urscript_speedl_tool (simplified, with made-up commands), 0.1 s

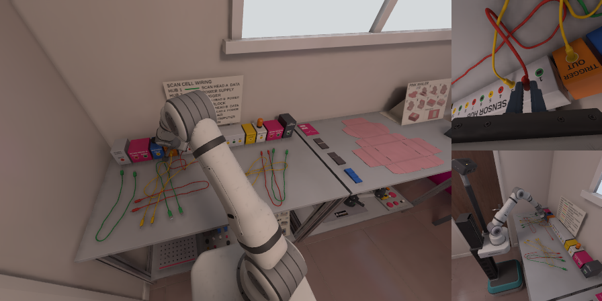R -238 627 657, 10 83 55, -96 -6 27, 11. Base. Camera 727, 0 70 72, 100 0 0

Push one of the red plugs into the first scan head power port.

speedl(in_tool([0.116, 0.250, -0.058, -0.33, 0.04, -0.57]), a=5)
rq_move(255)
set_base([0.000, 0.000, 0.00])
